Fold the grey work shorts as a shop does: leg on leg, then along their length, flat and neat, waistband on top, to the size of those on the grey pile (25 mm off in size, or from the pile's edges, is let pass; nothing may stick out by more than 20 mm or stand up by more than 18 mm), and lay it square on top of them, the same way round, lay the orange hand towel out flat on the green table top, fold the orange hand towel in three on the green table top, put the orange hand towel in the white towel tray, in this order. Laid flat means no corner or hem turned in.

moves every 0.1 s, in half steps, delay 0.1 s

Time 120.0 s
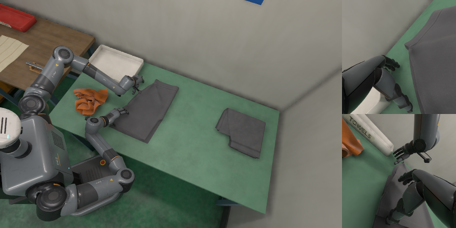C564 R434785374527595513554474580089t517495624i528598625m506603625r482603621e460741274 L460787438489599508456502410094t517510623i528402625m506397625r482397621e372697419

R500488500t500512500i499489500m500489500r501489500 L500488500t500489501i499511500m500512500r501511500
R500488500t500511500i499489500m500489500r501489500 L501488498t500488500i499510500m500512500r501511500
R500488500t500512500i499488500m500488500r501489500 L501488498t500490500i499510500m500512500r501512500
R500488500t500507500i499489500m500488500r501489500 L500488500t500490500i499510500m500512500r501512500
R500488500t500504500i500495500m500488500r501489500 L500486500t500489500i499509500m500512500r501512500
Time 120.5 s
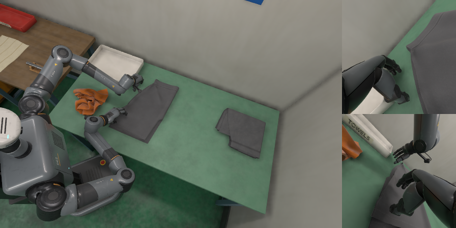C564 R434782374527595513554473580049t517514624i526577625m506582625r484583621e461740274 L460783438489599508456502410054t517491624i526421625m506418625r484418621e371696419

R500486500t500502500i500496500m500495500r501490500 L500486500t500490500m500505500r500505500
R498486499t500502500m500494500r500495500 L500486500t500492500m500505500r500505500
R499484497t500503500r500496500 L500484500t500499499i500503499r500504500
R501484498t500504500 L500484500t501491498i499507498m500506499
R500484500t500504499i500497499m500499499e504488505 L499484497t500500499i500500499m500501500
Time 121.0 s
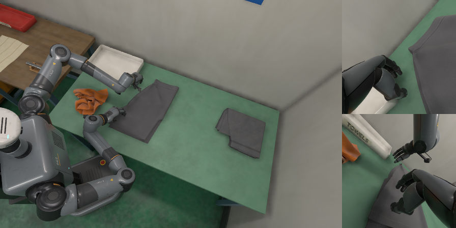C564 R434778374527595513554474580039t517519624i526574625m506574625r485574621e461739274 L460779438489599508456502410034t517479623i526430624m506427624r485426621e370694419

R500484500t500501500i500499500m500499500 L499484497t500494500i500502500m500501500
R500484500 L500484500t500502501i500496501m500499500
R500484500499498502500i500501500 L500484500500504500500t500501501
R504484498497494501500 L502484497501512498500
R507486495497492501500t500501500 L503484495499518497500
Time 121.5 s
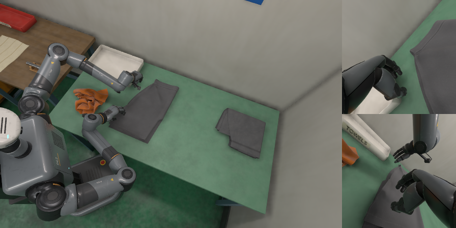C564 R435774374526596513552475581038t517519624i526574624m506574625r485574621e463737274 L460775437490599509450503413037t517480624i526426625m506426624r485426621e368693419

R511484490496490502500 L504482489499520497500e484486500
R514482487496490502500 L508480486499522497500
R522482483496490502500 L512480479499524497500
R528482479496490502500 L514482476500526496500
R533482475496490502500 L517482471500526496500
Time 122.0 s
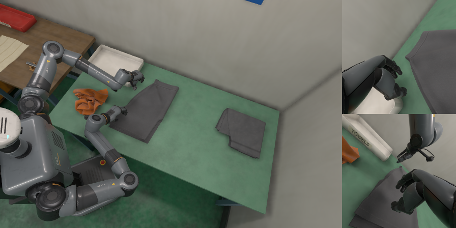C564 R440769370523597512545479587038t517520624i526574624m506574625r485574621e467733267 L463770432495599510433504426037t517480624i526426625m506426624r485426621e364690419

R539482469496488502500e523474449 L519480467499526497500
R545482466496488502500e523468441 L522480462499528497500
R549480464496488502500 L525480457500528496500
R553482461494488503500 L526480455499530495500
R556484459494488503500 L528482452499530495500
